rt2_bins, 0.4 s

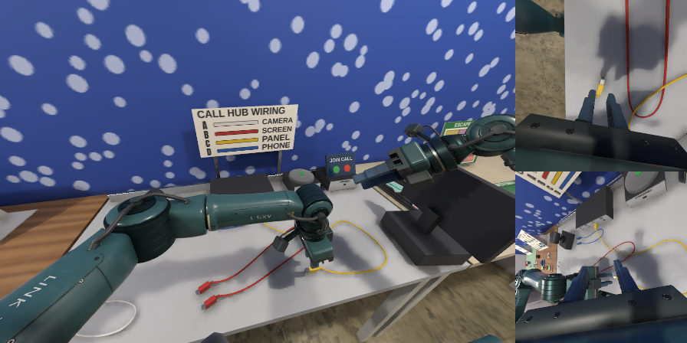R 401 -343 261, 44 60 -67, 21 -80 -57, 46. L 348 -215 65, 0 -17 -98, 100 -1 0, 21. Base. Camera 117 -18 506, 83 -17 -53, -20 -98 0

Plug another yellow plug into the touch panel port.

0 128 128 128 128 128 128 149 129 129 103 128 128 125 207 128 128 128
